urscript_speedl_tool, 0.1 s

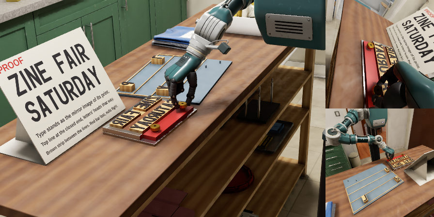R 26 624 1401, 0 100 -1, -89 -1 -45, 10, tips 15 29 124, 16 63 126, 7 45 63, -10 42 56, -21 40 51. Base. Camera 664, -2 41 91, 100 5 0

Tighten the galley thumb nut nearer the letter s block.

speedl(in_tool([0.004, -0.008, 0.000, 0.00, 0.00, 0.00]), a=5)
rq_move(255)
set_thumb([0.000, 0.000, 0.000])
set_index([0.000, 0.000, 0.000])
set_middle([0.000, 0.000, 0.000])
set_ring([0.000, 0.000, 0.000])
set_little([0.000, 0.000, 0.000])
set_base([0.000, 0.000, 0.00])
